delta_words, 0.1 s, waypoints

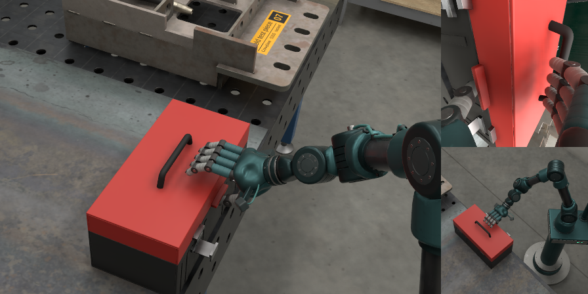R 62 948 899, -77 56 30, -52 -83 20, 93, tips 0 -59 145, 35 53 147, 12 53 147, -12 53 147, -35 53 147. Camera 1120, 6 69 73, 100 -9 0

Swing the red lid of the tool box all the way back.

R right 1 up 10 near 1 tipaway 0 close 15t500509500i500492500m500492500r500492500l500492500
